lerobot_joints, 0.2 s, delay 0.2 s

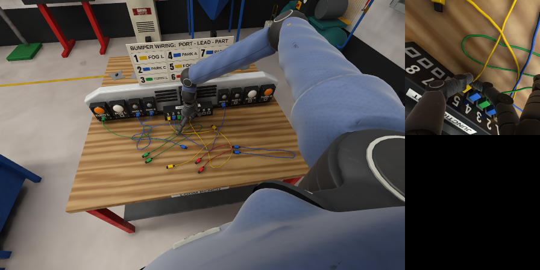R joints 85 42 -121 89 -51 -15 27, 824 -368 897, 20 -8 -98, -30 94 -14, 56, tips 0 -10 176, 15 126 155, -15 11 178. Torso joints 944. Base. Head -30 53. Camera 122 -46 1752, 52 -30 -80, -51 -86 0
{"j1.pos": 85.3, "j2.pos": 42.4, "j3.pos": -121.2, "j4.pos": 88.9, "j5.pos": -50.6, "j6.pos": -14.8, "j7.pos": 27.4, "grip.pos": 37, "thumb_x.pos": 0.0, "thumb_y.pos": -10.0, "thumb_z.pos": 175.9, "index_x.pos": 15.2, "index_y.pos": 126.4, "index_z.pos": 155.2, "middle_x.pos": -15.2, "middle_y.pos": 11.5, "middle_z.pos": 178.5, "t1.pos": 944.2, "forward.pos": 0.0, "left.pos": 0.0, "turn_left.pos": 0.0, "pan.pos": -30.5, "tilt.pos": 52.6}

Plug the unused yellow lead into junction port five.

{"j1.pos": 85.4, "j2.pos": 41.6, "j3.pos": -121.2, "j4.pos": 86.8, "j5.pos": -50.5, "j6.pos": -13.3, "j7.pos": 26.4, "grip.pos": 41, "thumb_x.pos": 0.0, "thumb_y.pos": -19.3, "thumb_z.pos": 179.0, "index_x.pos": 15.2, "index_y.pos": 126.3, "index_z.pos": 155.2, "middle_x.pos": -15.2, "middle_y.pos": 6.7, "middle_z.pos": 176.7, "t1.pos": 944.0, "forward.pos": 0.0, "left.pos": 0.0, "turn_left.pos": 0.0, "pan.pos": -30.4, "tilt.pos": 52.6}
